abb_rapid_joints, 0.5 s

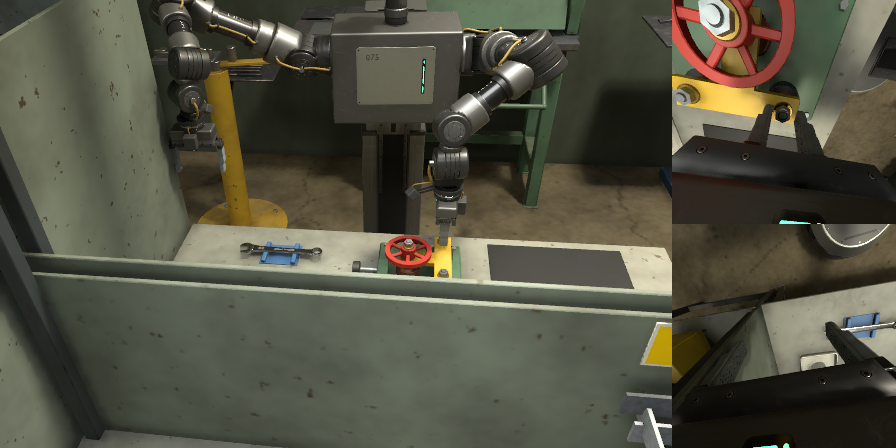R joints -14 120 4 121 -65 19 130, 362 -519 204, 0 0 -100, 0 100 0, 110. L joints 112 10 -128 97 -54 18 -100, 535 121 115, 0 0 -100, -100 9 0, 31. Torso joints 729. Camera 1691 -22 1019, -80 -8 -60, -7 100 -4
T_ROB_R: MoveAbsJ [-14.2,119.7,3.9,120.8,-64.6,18.5,129.8], vmax, fine, tool0;
T_ROB_R: g_MoveTo 110.0;
T_ROB_L: MoveAbsJ [111.9,9.9,-127.7,97.0,-54.2,17.6,-99.8], vmax, fine, tool0;
T_ROB_L: g_MoveTo 31.2;
Set_torso [729.2];

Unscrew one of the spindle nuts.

T_ROB_L: MoveAbsJ [113.1,9.1,-129.8,97.2,-51.9,18.3,-140.4], vmax, fine, tool0;
T_ROB_L: g_MoveTo 0.2;
